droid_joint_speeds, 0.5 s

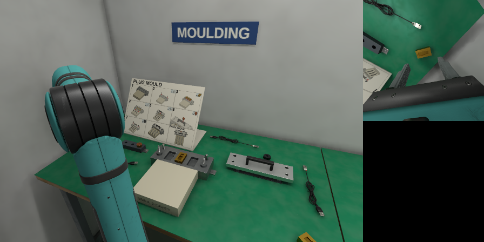R joints -37 10 93 0 78 7, 616 413 918, 0 -1 -100, -50 87 -1, 72. Base. Camera -141 -118 1382, 87 8 -48, 8 -100 -3

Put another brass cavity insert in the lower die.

[0.00, 0.00, 0.01, 0.00, -0.01, -0.02, 0.35, 0.000, 0.000, 0.000]
